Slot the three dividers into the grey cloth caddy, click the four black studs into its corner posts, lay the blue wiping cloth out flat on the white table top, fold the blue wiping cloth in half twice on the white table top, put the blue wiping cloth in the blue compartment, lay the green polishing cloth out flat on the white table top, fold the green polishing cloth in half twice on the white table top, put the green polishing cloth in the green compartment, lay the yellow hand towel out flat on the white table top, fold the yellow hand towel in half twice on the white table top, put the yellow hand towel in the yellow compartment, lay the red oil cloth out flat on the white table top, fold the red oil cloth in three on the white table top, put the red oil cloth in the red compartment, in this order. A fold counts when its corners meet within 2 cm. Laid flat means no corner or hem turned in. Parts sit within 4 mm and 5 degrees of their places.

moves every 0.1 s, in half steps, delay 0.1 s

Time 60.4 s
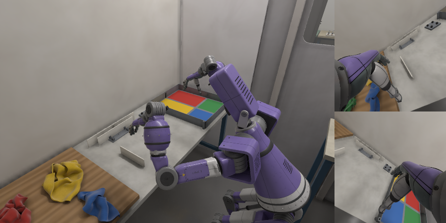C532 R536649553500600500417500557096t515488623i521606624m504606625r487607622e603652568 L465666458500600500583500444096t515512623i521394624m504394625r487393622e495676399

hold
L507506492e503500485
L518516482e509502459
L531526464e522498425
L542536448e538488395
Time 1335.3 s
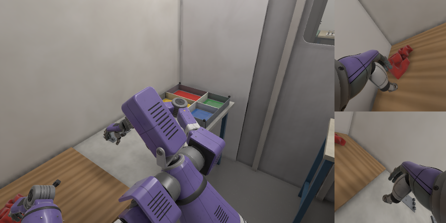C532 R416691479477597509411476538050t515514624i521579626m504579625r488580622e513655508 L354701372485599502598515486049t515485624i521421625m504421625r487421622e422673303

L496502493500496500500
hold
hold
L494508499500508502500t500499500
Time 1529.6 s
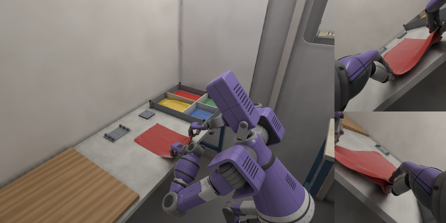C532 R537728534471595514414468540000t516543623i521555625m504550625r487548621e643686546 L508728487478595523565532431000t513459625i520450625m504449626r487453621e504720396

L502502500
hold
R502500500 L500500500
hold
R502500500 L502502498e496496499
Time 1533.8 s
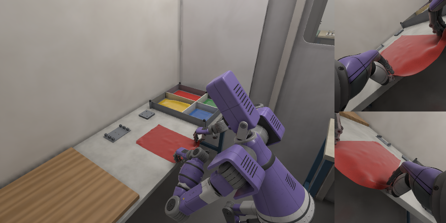C532 R547735528481597511415478548007t515536624i521558625m504559625r487559622e646687544 L515735483480595522565530430007t515464624i521442625m504441625r487443622e508723393

Li500500501
Rt500496500i500505500m500504500r500505500 Lt500504500i500496500m500496500r500495500
R498500502 L498500500i500496500
hold
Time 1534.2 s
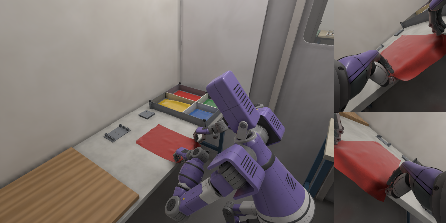C532 R547735528481597511415478548012t515533624i521560625m504560625r487561622e646687544 L515735483480595522565530430012t515467624i521439625m504440625r487439622e508723393

Rt500498500
Rt500495500i500505500m500505500r500505500 Lt500505500i500495500m500494500r500495500
Rt500494500m500505500r500505500 Lt500505500r500495500
hold
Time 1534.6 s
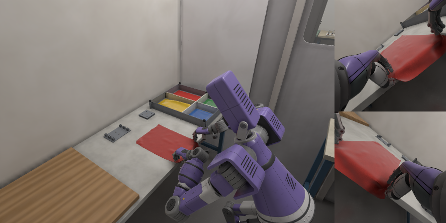C532 R547735529481597511415478548021t515529624i521565625m504565625r487566622e646687545 L515735483480595522565530430021t515471624i521435625m504435625r487435622e507723393

Rm500502500
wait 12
Rt500499500i500502500m500501500r500502500 Lt500502500i500498500m500499500r500498500
Rt500496500i500505500m500505500r500505500 L498500502t500505500i500495500m500496500r500495500
hold
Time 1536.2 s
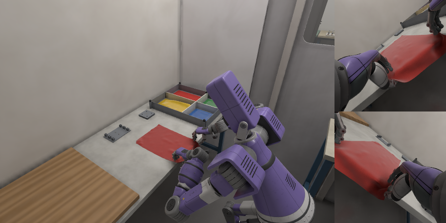C532 R547735529481597511415478548030t515524624i521569625m504569625r487570622e646687545 L515735483480595522565530430030t515476624i521431625m504430625r487430622e507723393

hold
Rm500501500
R498498500t501494500i500506500m500505500r500505500 Lt501506500i500494500m500494500r500494500
Rt501498500i500501500m500502500r500501500 L498500502t501501500i500499500m500497500r500498500
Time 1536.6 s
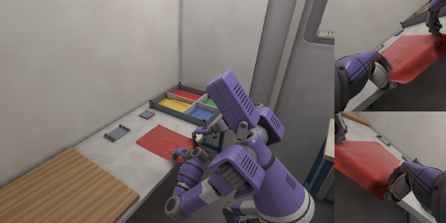C532 R547735529481598511415478548039t514520624i521574625m504574625r487575622e646687545 L515735483480595522565530430039t514480624i521426625m504426625r487425622e507723393

Rt500494500i500505500m500505500r500505500 L498498502t500506500i500494500m500494500r500494500
R498498502t500490500i500509500m500509500r500509500 L498496502t500510500i500491500m500491500r500491500
R493488506499500496500t500485500i500515500m500514500r500515500 L497484505497500497500t500515500i500485500m500486500r500486500
R488474509496500493500t500488500 L493470508493500495500e484482528
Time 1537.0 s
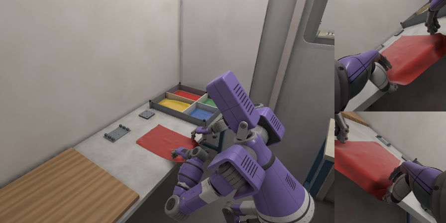C532 R547735529481598511415478548056t515511624i521583625m504583626r487583622e646687545 L514734484480596522565529430057t515489624i521417625m504417625r487416622e507723393

R484464512494502491500 L490460508492500493500
R485462514494500491500t500500501i500499500m501500500r500499500 L489460507492500493500t500499500i500501500m500501500r500501499
R481458515t500501500i500499500m500499500r500499500 L482462502495500495500t500500501i500501500m500500501r500500499
R474454520500496502500i500498500m500499500 L469462499t500498500i500502500m500501500
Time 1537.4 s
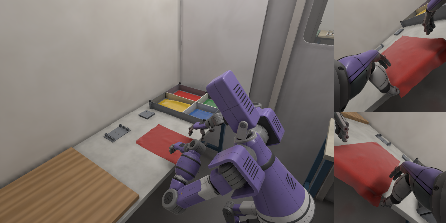C532 R544727532487599507414485549072t515503625i521590625m504590626r487591622e641685546 L513726485485597517566523429072t515496624i521410625m504410625r487410622e504719400

R468450530507494511500r500497500 L452464498503500503500m500501500r500501500
R464448539510492518500t500506500i500495500m500497499r500494500 L440466499508500507500t500501500i500502500m500501500
R459446546511490522500t500503500i500496500m500497500r500497500 L432466499510500508500t500499500i500502500r500503500
R457444545510490525500t500505500i500494500m500495500r500496500 L428466498510500510500t500494500i500505500m500502500r500504500e480472464
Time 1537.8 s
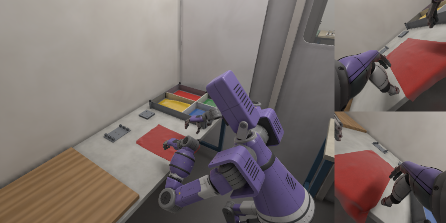C532 R536716539478597511414475544066t515506624i521587625m504588625r487586622e639683547 L501718485482596519566527429070t515496624i521411625m504411625r487410621e500715398

R459444544510492525500t500504500i500495500m500495500r500495500e500486502 L428466498510500510500t500497500i500503500m500503500
R461446544512492524500t500504500i500495500m500495500 L430464499510500510500t500497500i500503500m500502500r500503500
R466456538511492520500t500504500i500496500m500495500r500496500 L443470500508500508500t499500500r500501500
R474470528507494515500t500502500i500499500m500499500 L455480500505500505500t500498500i500502500m500501500r500501500
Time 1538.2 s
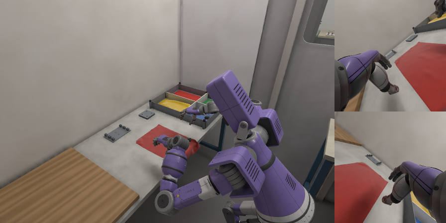C532 R526704548461590516417457535056t515511624i521581625m504583625r487582622e639680548 L486710485475593526563536432063t515492624i521415625m504413625r487414621e497709390

R483482516504496509500t500508500i500496500m500498500 L473488500505498503500t500491500i500505500m500503500
Rt500502500i500499500 Lt501500500i500500501m500501500
Rt500505500i500496500m500497500 Lt500501500i500499500m500502500
Rt500498500i500501500m500499500
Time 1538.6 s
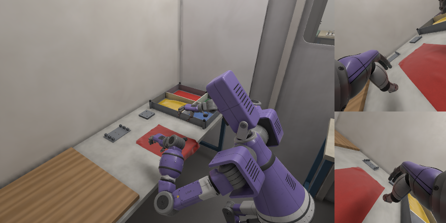C532 R523700551455588518418452532048t515516624i521578625m504580625r487580622e638681548 L481708485473592528563539433057t515488625i521417626m504415625r487415621e496707389

hold
Li500499500
hold
R499502496496500501500
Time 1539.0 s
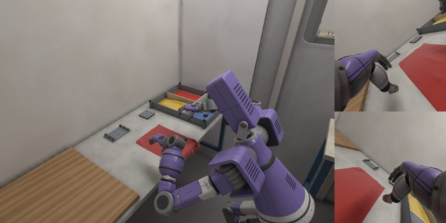C532 R523700551455588518418452532050t515515624i521579625m504579625r487580622e638681548 L481708485473592528563539433059t515490624i521416625m504416625r487415621e496708388

R495504487486498503500
R488504474477498505500
R483506463465498508500
R481506453455498508500
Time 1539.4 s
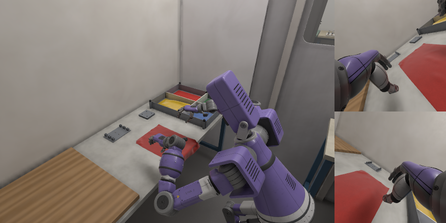C532 R521701547453588506419454537050t515514624i521579625m504579625r487580622e638681548 L481708485473592528563539433060t515490624i521416625m504416625r487415621e496708388

R479502443443498511500e488506501
R477496433431498511500
R475488426418500510500
R473480426410502510500e482514500
